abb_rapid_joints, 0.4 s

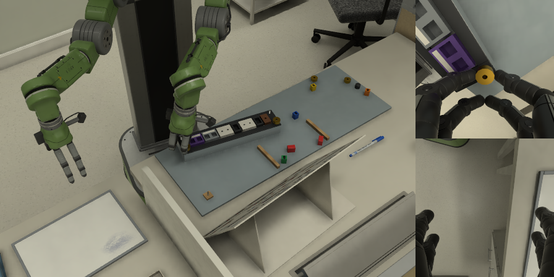R joints 35 -23 79 49 131 133 81, 407 -429 92, 0 0 -100, 97 25 0, 126, tips 18 -74 147, 18 74 147, -18 74 147, -18 -74 147. L joints -34 4 55 43 53 -126 -133, 461 -103 69, -7 -12 -99, 84 -54 0, 21, tips 19 19 146, 18 -19 146, -18 -7 144, -18 8 143. Torso joints 680. Base. Camera 1370 -361 1129, -63 24 -74, 37 93 -2
T_ROB_R: MoveAbsJ [35.3,-23.0,79.2,49.3,130.9,133.3,80.7], vmax, fine, tool0;
T_ROB_R: g_MoveTo 126.1;
T_ROB_R: Set_thumb [18.4,-73.8,146.7];
T_ROB_R: Set_index [18.4,73.7,146.7];
T_ROB_R: Set_middle [-18.4,73.7,146.7];
T_ROB_R: Set_ring [-18.4,-73.7,146.7];
T_ROB_L: MoveAbsJ [-34.1,3.8,55.2,42.5,52.7,-126.1,-132.6], vmax, fine, tool0;
T_ROB_L: g_MoveTo 21.3;
T_ROB_L: Set_thumb [19.1,18.7,146.2];
T_ROB_L: Set_index [18.4,-18.6,146.3];
T_ROB_L: Set_middle [-18.4,-7.1,143.8];
T_ROB_L: Set_ring [-18.4,8.1,143.4];
Set_torso [679.5];
Set_base [0.0,0.0,0.0];

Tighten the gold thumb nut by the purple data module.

T_ROB_R: Set_index [18.4,73.6,146.7];
T_ROB_R: Set_middle [-18.4,73.6,146.7];
T_ROB_R: Set_ring [-18.4,-73.6,146.7];
T_ROB_L: MoveAbsJ [-34.0,2.5,56.8,42.2,50.9,-123.6,-122.9], vmax, fine, tool0;
T_ROB_L: g_MoveTo 22.6;
T_ROB_L: Set_thumb [19.1,18.4,146.2];
T_ROB_L: Set_index [18.4,-19.4,146.3];
T_ROB_L: Set_middle [-18.4,-8.0,143.8];
T_ROB_L: Set_ring [-18.4,9.1,143.4];
